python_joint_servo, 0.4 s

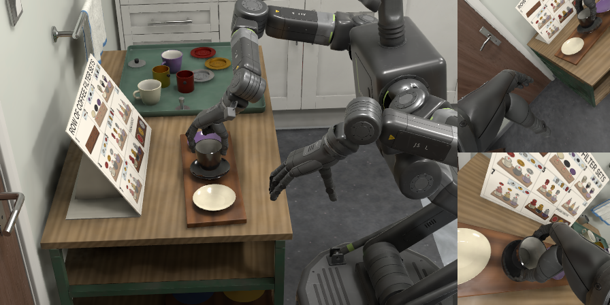R joints 110 10 -101 98 64 -92 111, 525 11 100, 0 0 -100, 93 -38 0, 64, tips 15 7 124, 24 86 125, 6 86 125, -10 43 56, -22 42 51. L joints 68 112 -37 120 114 -67 -4, 354 419 242, 0 0 -100, -94 34 0, 96, tips 15 12 123, 21 -106 124, 4 -106 125, -13 -107 122, -28 -104 102. Torso joints 180. Base. Camera 606 1528 1099, -7 -83 -56, -99 10 -2
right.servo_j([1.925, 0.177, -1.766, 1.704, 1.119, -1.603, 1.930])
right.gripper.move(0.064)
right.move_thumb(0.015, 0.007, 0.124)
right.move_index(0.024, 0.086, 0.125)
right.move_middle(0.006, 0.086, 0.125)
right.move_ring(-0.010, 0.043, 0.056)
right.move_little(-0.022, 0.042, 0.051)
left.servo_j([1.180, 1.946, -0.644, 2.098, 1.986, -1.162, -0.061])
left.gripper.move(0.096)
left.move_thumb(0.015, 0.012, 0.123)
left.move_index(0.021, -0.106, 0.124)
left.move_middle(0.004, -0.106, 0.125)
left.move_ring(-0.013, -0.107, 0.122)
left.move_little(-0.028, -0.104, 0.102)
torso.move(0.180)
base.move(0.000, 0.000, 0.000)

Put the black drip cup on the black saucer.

right.servo_j([1.926, 0.182, -1.765, 1.711, 1.120, -1.606, 1.931])
right.gripper.move(0.049)
right.move_thumb(0.016, 0.024, 0.123)
right.move_index(0.023, 0.077, 0.125)
right.move_middle(0.006, 0.078, 0.124)
right.move_little(-0.021, 0.042, 0.051)
